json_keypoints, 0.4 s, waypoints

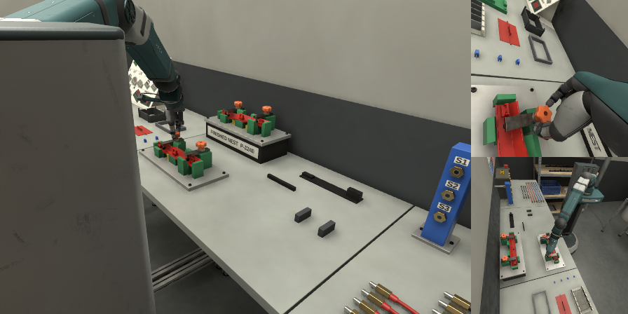R 650 -463 72, 0 0 -100, 77 -63 0, 22, tips 16 21 124, 15 72 125, 6 44 74. Base. Camera -302 -76 445, 75 -51 -42, -55 -83 3
{"arm": {"points": [650.6, -463.2, 192.3, 633.9, -449.7, 72.4, 666.3, -476.2, 72.2], "thumb": [15.8, 21.0, 124.1], "index": [15.0, 72.3, 125.1], "middle": [6.2, 43.7, 73.9]}, "base": [0.0, 0.0, 0.000]}

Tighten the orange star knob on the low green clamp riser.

{"arm": {"points": [656.5, -448.7, 191.3, 630.3, -449.2, 72.0, 669.6, -472.2, 72.2], "thumb": [15.4, 18.7, 124.6], "index": [15.0, 74.8, 125.1], "middle": [5.8, 43.7, 74.3]}}
